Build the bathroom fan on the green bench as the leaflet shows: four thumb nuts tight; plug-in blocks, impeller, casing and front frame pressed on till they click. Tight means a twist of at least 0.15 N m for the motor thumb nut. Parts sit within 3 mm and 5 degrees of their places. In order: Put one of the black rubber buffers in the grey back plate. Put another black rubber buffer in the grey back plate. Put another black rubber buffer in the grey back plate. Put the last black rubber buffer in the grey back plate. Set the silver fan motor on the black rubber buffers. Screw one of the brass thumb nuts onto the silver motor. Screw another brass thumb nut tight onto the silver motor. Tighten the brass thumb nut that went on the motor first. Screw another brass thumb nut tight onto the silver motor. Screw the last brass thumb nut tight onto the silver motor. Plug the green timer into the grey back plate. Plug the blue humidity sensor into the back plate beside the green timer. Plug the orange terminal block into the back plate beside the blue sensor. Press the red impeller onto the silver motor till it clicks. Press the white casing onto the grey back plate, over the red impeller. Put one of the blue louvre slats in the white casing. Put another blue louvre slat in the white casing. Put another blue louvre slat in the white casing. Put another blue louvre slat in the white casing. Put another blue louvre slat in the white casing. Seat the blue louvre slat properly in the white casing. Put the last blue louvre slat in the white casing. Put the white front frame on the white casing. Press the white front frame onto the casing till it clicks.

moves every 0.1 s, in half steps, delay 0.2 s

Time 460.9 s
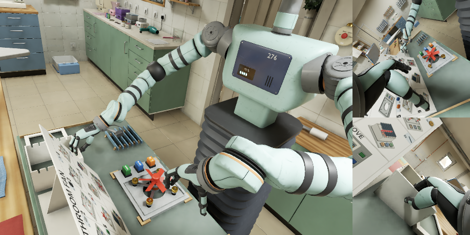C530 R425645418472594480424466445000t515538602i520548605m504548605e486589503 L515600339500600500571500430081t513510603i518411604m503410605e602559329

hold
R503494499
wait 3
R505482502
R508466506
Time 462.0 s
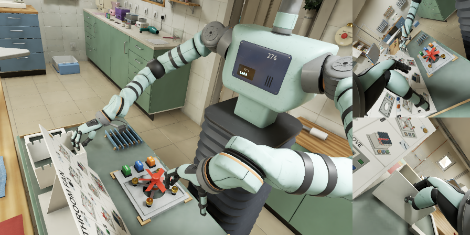C530 R427640419472594480423466445000t516539602i521548605m504549605e486587507 L515600338500600500571500430081t513510603i518411604m503410605e602559329

R562460549e518484565
R563458552e520482563
R566458549e521480562
R570460544e522482554
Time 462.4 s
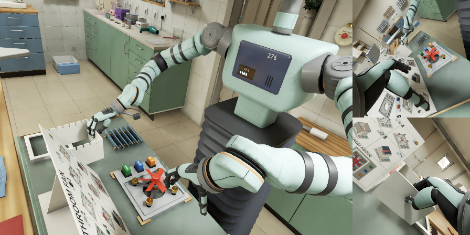C530 R440630430472594480423466445000t515539602i521548605m504550606e488584521 L515599339500600500571500430081t513510603i518411604m503410605e602559329

R577464529e524492541
R581468514e524506524
R586474494e523526503
R587482477e523544482
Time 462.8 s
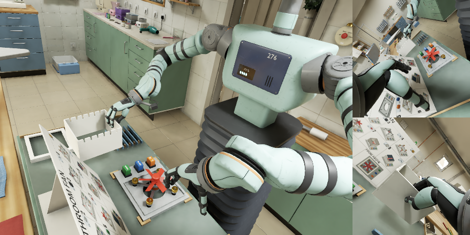C530 R455623438472594480424466445000t515539602i521548605m504550606e493580533 L515599339500600500571500430081t513510603i518411604m503410605e602559329

R582490462e525558463
R578494451e527564449
R577496449e531566439
R576496451e536562437
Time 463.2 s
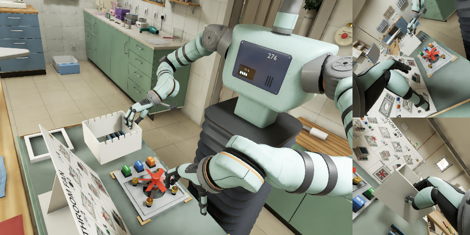C530 R473620432472594480423466445000t515540602i521548605m504550606e499588530 L515599339500600500571500430081t513510603i518411604m503410605e602559329

R576496451e540558434
R576496451e542552433
R575496450e545546432
R575496450e547540433
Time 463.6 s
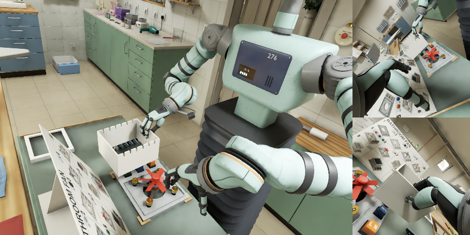C530 R489620421472594480423466445000t515540602i521548605m504550606e507602517 L515600339500600500571500430081t513510603i518411604m503410605e602559329

R573496453e545532437
R567496457e543524442
R557496464e537518451
R548498471e530512461
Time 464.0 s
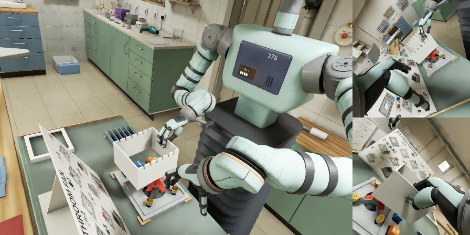C530 R505620410472594481423466445000t515540602i521548605m504550606e517611502 L515600338500600500571500430081t513510603i518411604m503410605e602559329

R533502480
R520506489
R510508498
R504506502
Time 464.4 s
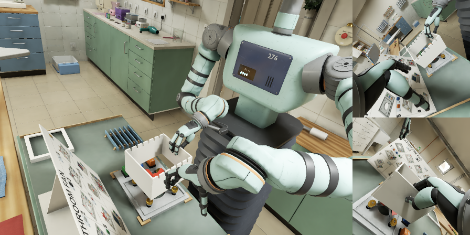C530 R514621404472594481423466445000t515540602i521548605m504550606e524614493 L515599338500600500571500430081t513510603i518411604m503410605e602559329

hold
R501498503497500501500
hold
hold
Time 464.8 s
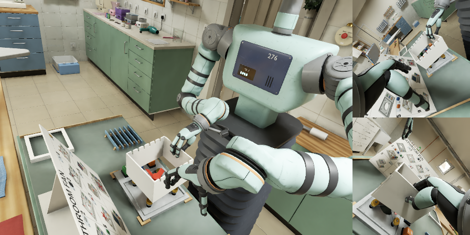C530 R515623403472594480423466445000t515540602i521548605m504550606e525615493 L515600338500600500571500430081t513510603i518411604m503410605e602559329

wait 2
R498496504
R498498504
R500498504
hold
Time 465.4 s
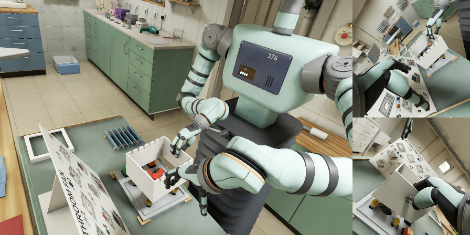C530 R514623403472594480423466446000t515540602i521548605m504550606e525614493 L515600338500600500571500430081t513510603i518411604m503410605e602559329

hold
hold
R501500503499504502500
R502504505497506503500
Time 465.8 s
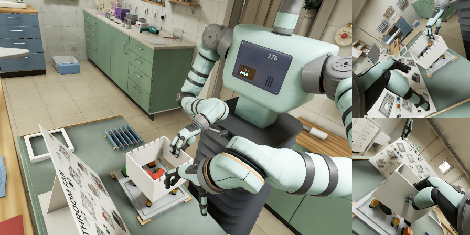C530 R514623404472594480423466446000t515540602i521548605m504550606e525614493 L515600338500600500571500430081t513510603i518411604m503410605e602559329

R504504506496506505500
R502504505496506505500
R503506503497508503500
R503506503497508503500
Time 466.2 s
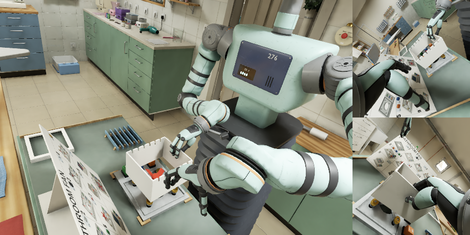C530 R515624404470593480422464449000t514540602i521548605m504551606e526615494 L515600338500600500571500430081t513510603i518411604m503410605e602559329

R502506505497508503500
R502508505497506503500
R502516505
R501526503e491498505
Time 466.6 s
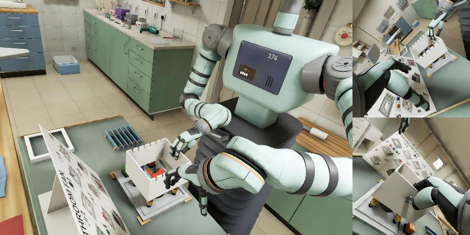C530 R515627404467592480420461455000t514540602i521548605m504551606e528615494 L515600338500600500571500430081t513510603i518411604m503410605e602559329

R501532503e489498504
R501534503e491498505
R501530503e494498504
R501522503e495498502
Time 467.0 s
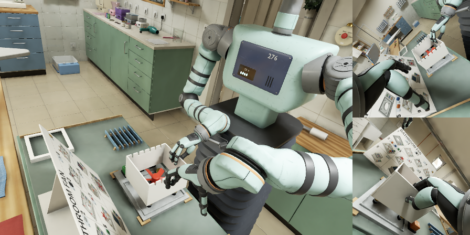C530 R515633405466592479420461455000t514540601i521548605m504551606e528615495 L515600338500600500571500430081t513510603i518411604m503410605e602559329

R501512503e497498501
R501504503e498500499
R501500503e498500499
Re498500499
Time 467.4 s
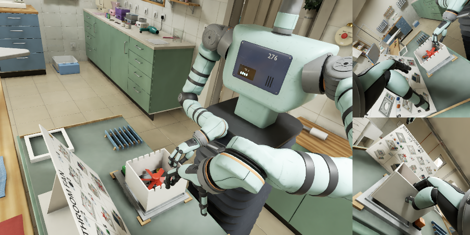C530 R515638405466592479420461455000t514540601i521548605m504551606e527615496 L515600338500600500571500430081t513510603i518411604m503410605e602559329

hold
hold
R501496503498502499500
R501498503498504499500
R502500501498504499500
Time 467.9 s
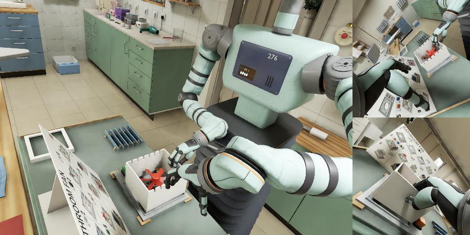C530 R515639405467592479419461455000t514540601i521548605m504551606e526615496 L515600338500600500571500430081t513510603i518411604m503410605e602559329

R502500501498504499500
R501500503
R501500503
R501504503
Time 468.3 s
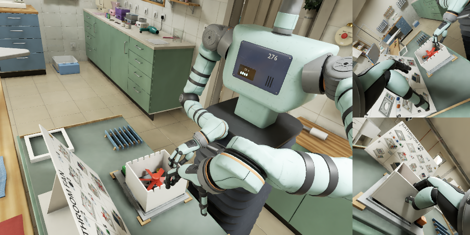C530 R515639404468592480418462458000t514540601i521548605m504551606e528615495 L515600338500600500571500430081t513510603i518411604m503410605e602559329

R501506503
R501504503
R501504503
R501504503
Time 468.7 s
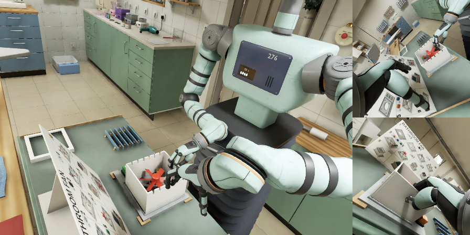C530 R515641404468592480418462458000t514540601i521548605m504551606e528615495 L515600338500600500571500430081t513510603i518411604m503410605e602559329

hold
hold
R501500503t503522487i496488495m499496498
Rt501515493i495485494m500490495
R499504502t504527482i495476487m500484492
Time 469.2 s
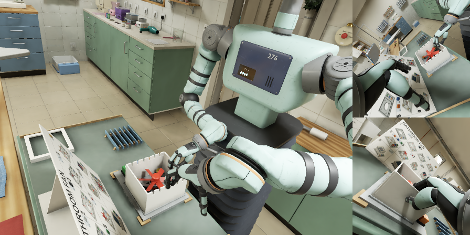C530 R515642405467592480418462458000t514540601i521548605m504551606e528615496 L515600338500600500571500430081t513510603i518411604m503410605e602559329

R499506502t506532477i497471484m501482491
R497508501
R496510500
R494512499i498473484
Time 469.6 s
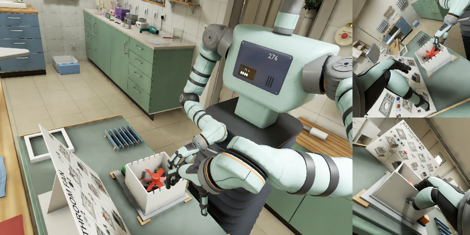C530 R515643404467592479418461458000t512540602i518548605m502551606e528615496 L515599338500600500571500430081t513510603i518411604m503410605e602559329

R492514499
R490514498
R490514498
hold
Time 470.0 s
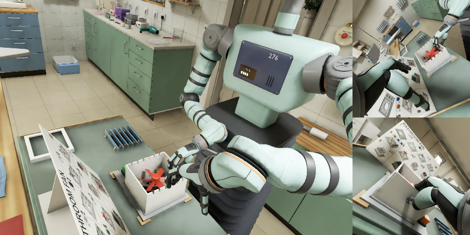C530 R515643404467592479418461458000t511540602i518548605m501551606e528615495 L515599339500600500571500430081t513510603i518411604m503410605e601559329

hold
R490506498t505526484i498479489m503487494
R489498500t502510496i499493497m501496498e493498497
R490498498t500499500i500501500m499500500e491498496
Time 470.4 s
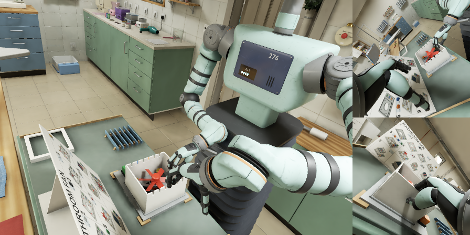C530 R515643404467592479418461458000t511540602i518548605m501550606e528615495 L516599339500600500571500430081t513510603i518411604m503410605e601559329

R492496499i500502500m499502500
R491480500501500498500t500500499i500503500m499503500
R492458503502500496500t500501499i500503500m500503500
R485432509504498495500t500497499i500506500m500505500
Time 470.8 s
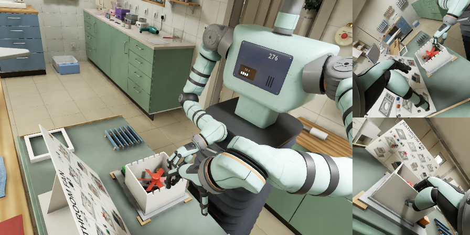C530 R514642404468592480418462458003t511534603i518549605m501551606e527615495 L515599338500600500571500430081t513510603i518411604m503410605e601559329

R474420519506496492500t502492500i500506501m501505500e490496502
R450438539507496490500t502492500i500504500m502503499e470490524
R427470557508494491500i500502500m502501500e454482550
R418502567508494491500t501497501e444474567
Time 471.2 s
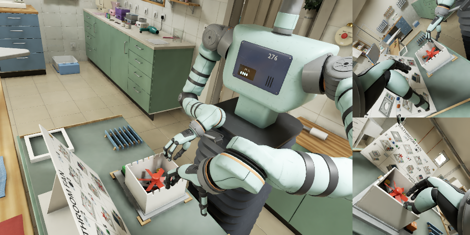C530 R511630405472594482417467456014t511528603i518554605m501556606e527615495 L515599338500600500571500430081t513510603i518411604m503410605e601559329

R416520566507496490500t500499501e441464575
R416528566507496490500e441456575
R418530567508496491500e444446574
R419530565508496492500e446442568
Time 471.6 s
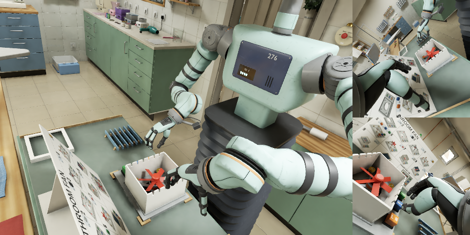C530 R494629418481597486416476450022t513522604i518556605m503557606e515609509 L515600338500600500571500430081t513510603i518411604m503410605e602559329

R417528564506496492500e451436562
R417528564507496490500m501499500e456436555
R419528565507496490500e461436544
R419530565506496492500e465438535
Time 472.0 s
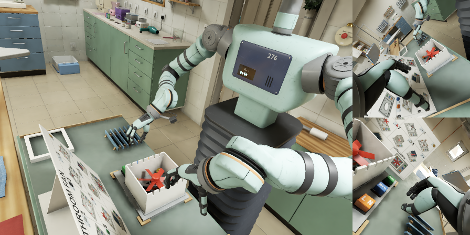C530 R476636433488599491417485446022t512522605i518556605m503557606e503597524 L515600339500600500571500430081t513510603i518411604m503410605e602559329

R420528563508496492500e467444525
R426526559508496492500e471452516
R434524552505498493500e474460508
R453520536502498495500e484476502
